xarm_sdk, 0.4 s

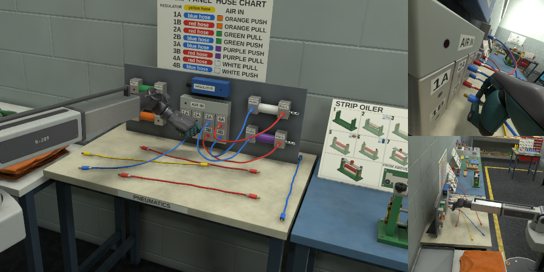R 877 -155 71, 37 -9 -92, 14 -98 16, 0, tips 18 37 104, 19 59 103, 7 33 70, -8 29 63, -17 31 56. Base. Camera -456 -975 719, 80 46 -38, 51 -86 4
arm.set_servo_cartesian([877.1, -154.7, 71.4, 170.4, -20.6, 11.8])
arm.set_gripper_position(0)
arm.move_thumb(18.1, 36.6, 104.2)
arm.move_index(18.9, 58.7, 103.0)
arm.move_middle(6.8, 32.6, 69.7)
arm.move_ring(-7.6, 29.1, 63.4)
arm.move_little(-17.2, 31.3, 56.2)
base.move(0.0, 0.0, 0.0)

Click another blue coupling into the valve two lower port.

arm.set_servo_cartesian([889.0, -155.9, 58.4, 169.5, -20.5, 13.7])
arm.move_thumb(21.1, 59.6, 86.2)
arm.move_index(23.9, 37.7, 87.0)
arm.move_middle(6.8, 32.8, 69.6)
arm.move_ring(-8.1, 28.4, 61.9)
arm.move_little(-16.2, 31.3, 56.2)
